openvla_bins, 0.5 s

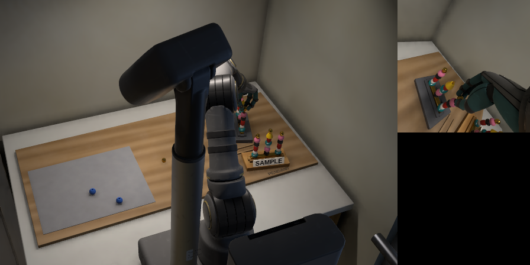R 145 -81 1630, -5 74 67, 87 -29 39, 6, tips 12 30 104, 20 48 105, 6 50 105. Base. Camera 1160, 5 -74 -67

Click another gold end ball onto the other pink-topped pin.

127 133 133 128 128 128 0 128 127 128 128 128 128 127 129 128 128 128 128
